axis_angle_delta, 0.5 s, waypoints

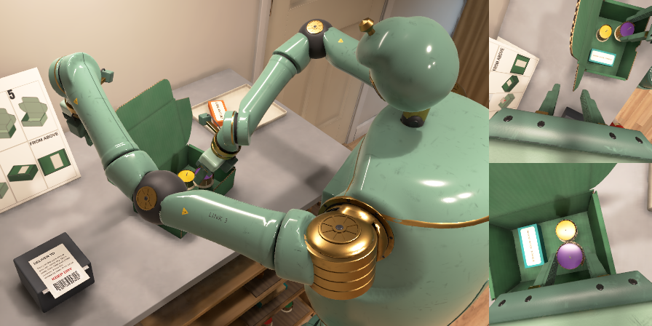R 497 -47 73, 41 0 -91, -1 -100 0, 48. L 641 157 230, 6 -21 -98, -100 0 -7, 40. Base. Camera -27 719 954, 35 -65 -67, -84 -54 8

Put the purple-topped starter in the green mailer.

right position: -0.1 -0.1 -4.2; rotation: 0.17 -0.01 0.99 0.4; gripper: 3.9
left position: 0.0 0.0 0.0
base: 0.0 0.0 0.0
